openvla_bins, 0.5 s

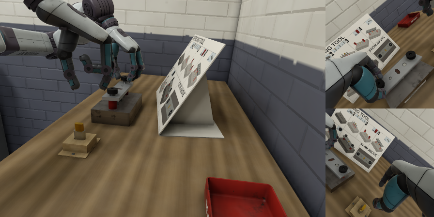R -165 -60 507, -6 93 36, 99 1 16, 24, tips 22 27 153, 23 88 155, 9 54 93. L -137 -119 813, -6 93 37, -94 -18 30, 31, tips 21 -31 153, 30 -82 155, 6 -83 155. Base. Camera 308, 7 -93 -36

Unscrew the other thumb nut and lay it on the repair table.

128 128 128 128 128 128 51 128 128 128 128 128 128 128 128 128 128 128 128 128 128 128 19 129 122 126 128 134 126 128 131 127 128 128 128
